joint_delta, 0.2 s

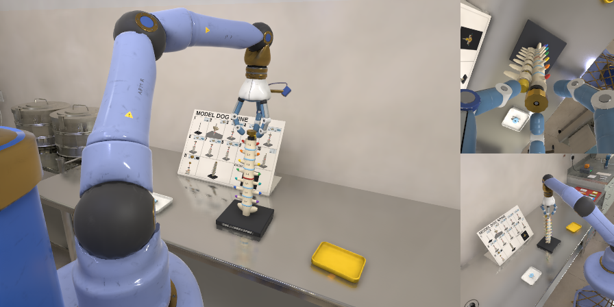R joints -19 41 -70 76 38 88 152, 524 -183 305, 0 0 -100, -94 33 0, 43, tips 0 -30 147, 26 15 147, -26 15 146. Torso joints 531. Base. Camera -270 -190 525, 93 8 -35, 10 -99 4

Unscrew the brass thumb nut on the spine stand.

R501501499498501501506501t500500500i500500500m499501501
